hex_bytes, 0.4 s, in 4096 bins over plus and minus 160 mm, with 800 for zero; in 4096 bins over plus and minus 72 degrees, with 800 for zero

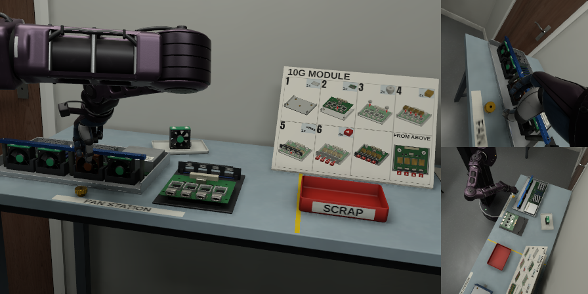R -281 351 964, 0 100 1, -54 -1 84, 32, tips 13 18 104, 20 62 105, 5 62 105, -8 33 55, -18 33 50. Base. Camera 447, 2 31 95, 100 -5 0

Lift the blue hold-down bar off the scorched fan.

4138316A28037FEAFA9CD8007F48018007E88008007F0800800800800800800800800800800
